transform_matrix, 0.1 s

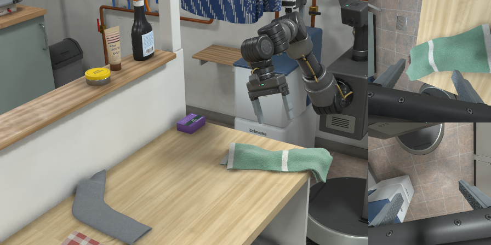R 312 51 207, 0 0 -100, 0 100 0, 110. L 43 772 147, -36 11 -93, 93 -4 -37, 92. Camera -604 2133 879, 52 -73 -44, -82 -57 -4
right matrix: -1.000 -0.001 0.000 0.312 -0.001 1.000 0.000 0.051 0.000 0.000 -1.000 0.207; gripper: 0.110
left matrix: 0.077 0.929 -0.361 0.043 0.993 -0.039 0.112 0.772 0.090 -0.367 -0.926 0.147; gripper: 0.092

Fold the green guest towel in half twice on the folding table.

right matrix: -1.000 -0.001 0.000 0.313 -0.001 1.000 0.000 0.051 0.000 0.000 -1.000 0.207
left matrix: -0.078 0.935 -0.346 0.057 0.986 0.123 0.111 0.788 0.146 -0.332 -0.932 0.155; gripper: 0.094
